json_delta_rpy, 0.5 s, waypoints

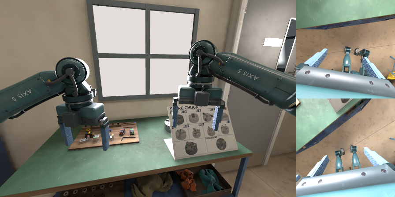R 473 -73 333, 0 0 -100, 0 -100 0, 110. L 384 244 291, 0 0 -100, 0 -100 0, 110. Base. Head 10 16. Camera 120 16 516, 95 16 -28, 17 -99 0

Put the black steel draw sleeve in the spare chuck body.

{"right": {"position": {"x": 1.5, "y": -0.9, "z": -0.8}, "rotation": {"roll": 0.1, "pitch": 0.2, "yaw": 0.0}}, "left": {"position": {"x": 1.4, "y": -0.8, "z": -0.4}, "rotation": {"roll": 0.1, "pitch": 0.2, "yaw": 0.0}}, "base": {"forward": 76.0, "left": -16.9, "turn_left": -8.5}}
